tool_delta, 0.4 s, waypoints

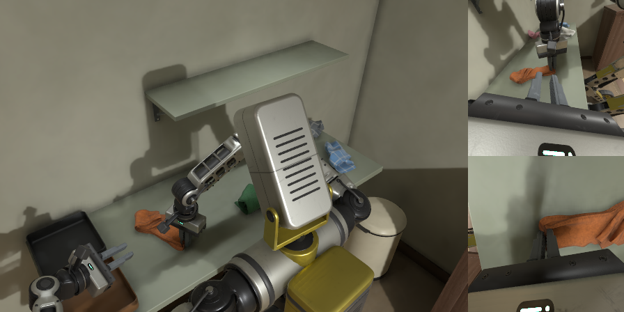R -147 901 767, -8 100 4, -89 -9 45, 6. L -277 776 624, 59 28 76, 65 40 -64, 17. Base. Camera 917, 0 60 80, 100 0 0

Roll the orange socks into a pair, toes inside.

R499504502500500500502 L500500500
